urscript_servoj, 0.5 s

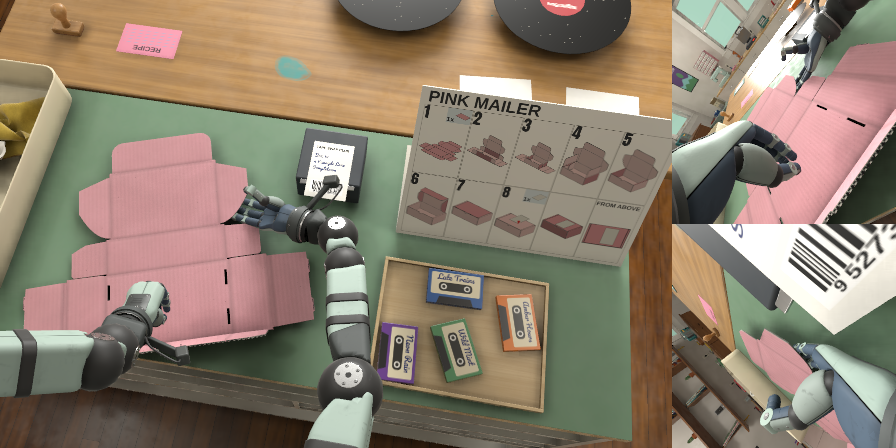R joints 70 20 85 29 0 -54 72, 710 -91 82, 37 84 40, 16 36 -92, 81, tips 14 17 91, 21 112 91, 4 114 97, -13 110 93. L joints 126 2 52 113 55 15 17, 484 21 88, 0 0 -100, -100 -1 0, 2, tips 13 -32 105, 17 -47 106, 3 -47 105, -10 -47 102. Torso joints 680. Base. Camera 224 -263 1100, 38 0 -92, 1 -100 1
servoj([1.2279, 0.3460, 1.4816, 0.5083, -0.0001, -0.9391, 1.2645]) # right
rq_move(0) # right
set_thumb([0.014, 0.017, 0.091]) # right
set_index([0.021, 0.112, 0.091]) # right
set_middle([0.004, 0.114, 0.097]) # right
set_ring([-0.013, 0.110, 0.093]) # right
servoj([2.1934, 0.0357, 0.9090, 1.9682, 0.9576, 0.2660, 0.2952]) # left
rq_move(247) # left
set_thumb([0.013, -0.032, 0.105]) # left
set_index([0.017, -0.047, 0.106]) # left
set_middle([0.003, -0.047, 0.105]) # left
set_ring([-0.010, -0.047, 0.102]) # left
set_torso([0.680])
set_base([0.000, 0.000, 0.0000])

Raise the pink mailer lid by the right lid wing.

servoj([1.2708, 0.4242, 1.5375, 0.6624, 0.1149, -0.8634, 1.2057]) # right
set_thumb([0.013, 0.018, 0.091]) # right
set_middle([0.004, 0.114, 0.098]) # right
set_ring([-0.014, 0.110, 0.092]) # right
servoj([2.1920, 0.0461, 0.9261, 1.9678, 0.9744, 0.2618, 0.2884]) # left
set_ring([-0.010, -0.048, 0.102]) # left
set_torso([0.657])
set_base([0.000, 0.000, 0.0001])
